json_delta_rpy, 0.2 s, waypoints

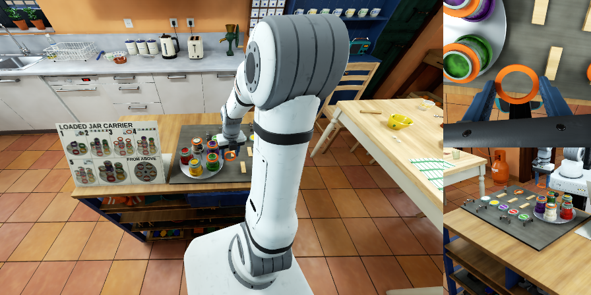R 442 -48 127, 0 -1 -100, -5 -100 1, 55. Camera 0 127 686, 65 -20 -73, -29 -96 0

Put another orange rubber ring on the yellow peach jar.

{"arm": {"position": {"x": 8.7, "y": 48.6, "z": 2.8}, "rotation": {"roll": 0.3, "pitch": 0.0, "yaw": 0.1}, "grip": 0.48}}
